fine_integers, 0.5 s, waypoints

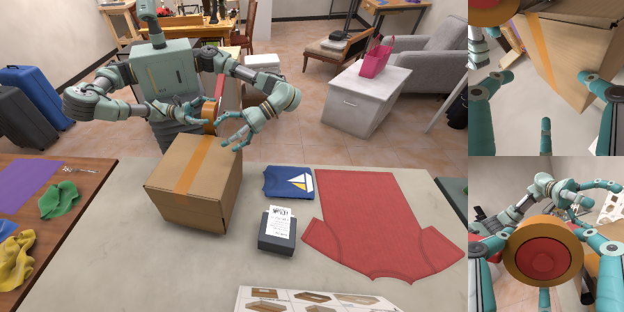R 396 146 1086, 50 87 0, 59 -34 -74, 100, tips 0 -61 146, 48 26 146, -52 25 146. L 568 170 1100, 3 -89 -45, -1 45 -89, 110, tips 0 63 146, 55 -32 146, -54 -31 147. Base. Camera 1108 90 1561, -69 13 -71, 25 96 -7
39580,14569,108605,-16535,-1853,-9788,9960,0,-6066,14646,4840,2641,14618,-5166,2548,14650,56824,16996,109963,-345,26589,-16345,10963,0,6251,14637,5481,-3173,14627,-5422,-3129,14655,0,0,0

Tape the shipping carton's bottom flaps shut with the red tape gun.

39801,14498,108260,-16550,-1956,-9955,8455,100,-2566,14244,2174,-411,13714,-1506,830,13859,56810,16967,109343,-446,26712,-16323,12068,0,7838,14350,5509,-3199,14623,-5454,-3137,14652,2,3,5
